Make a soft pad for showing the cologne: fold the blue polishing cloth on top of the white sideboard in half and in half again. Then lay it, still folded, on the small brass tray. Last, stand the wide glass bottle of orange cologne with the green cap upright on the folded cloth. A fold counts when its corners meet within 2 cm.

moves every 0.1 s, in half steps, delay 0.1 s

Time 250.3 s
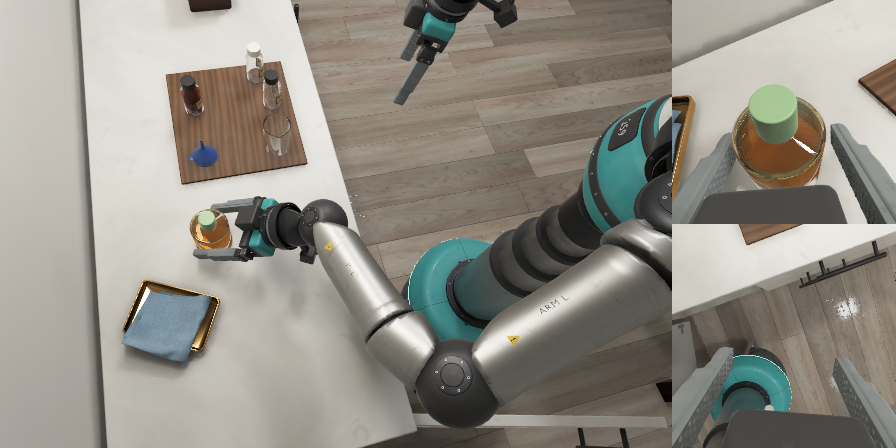C566 R545642375486599503519500598080e599589422 L467684324423561519524500597073e547625259

L500500500500500500494
hold
L500500500500500500494
hold
L502500501500500500494
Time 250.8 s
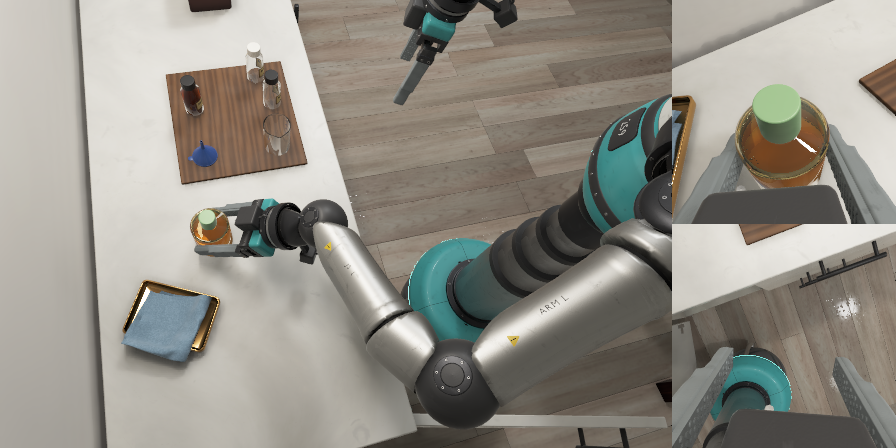C566 R545642375486599503519500598080e599589422 L467684324423561519524500597059e547625259

hold
hold
hold
L500490500
L500482500
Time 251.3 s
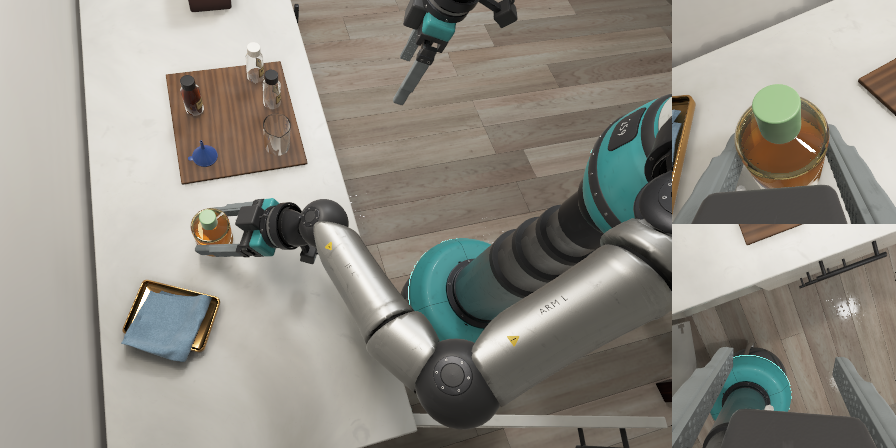C566 R545642375486599503519500598080e599589422 L468684324423561519524500597059e547625259

L496472500500500500500
L496472498
L500472496
L502474492
L498476490
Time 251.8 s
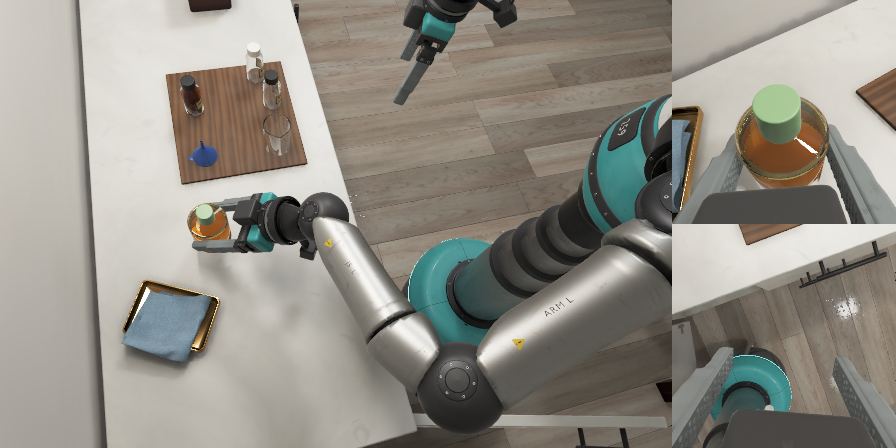C566 R545642375486599503519500598080e599589422 L467678324423562518524500597059e547622258

L493480486
L490484478
L487484470
L484486464
L483490461
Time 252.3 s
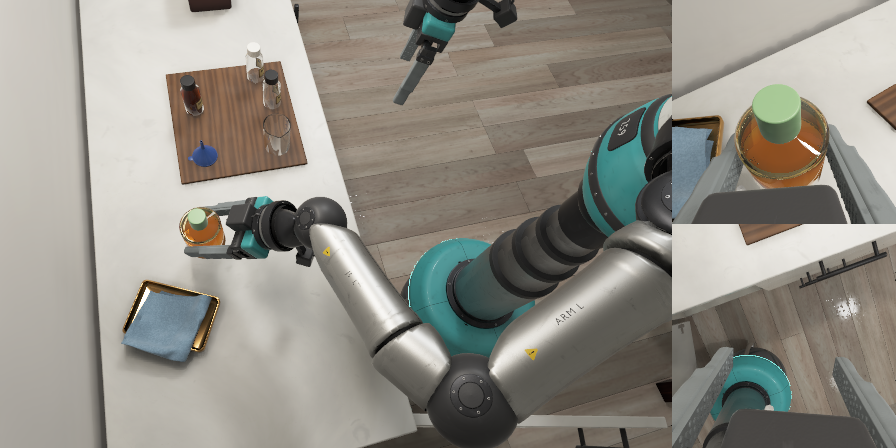C566 R545642375486599503519500598080e599589422 L465673319423561519524500597059e548619254

L482494457
L482494457
L483496459
L483500461
L486500463
